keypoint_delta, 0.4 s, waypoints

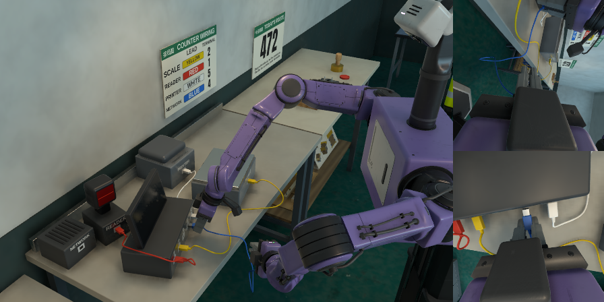R -80 943 1083, -34 94 6, 18 0 98, 16. L 94 923 965, -29 42 86, 11 -88 46, 7. Base. Camera 992, 1 52 85, 100 -1 0

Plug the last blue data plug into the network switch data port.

R488501503503500515498500485 L500500500499506497500494503 B500500500
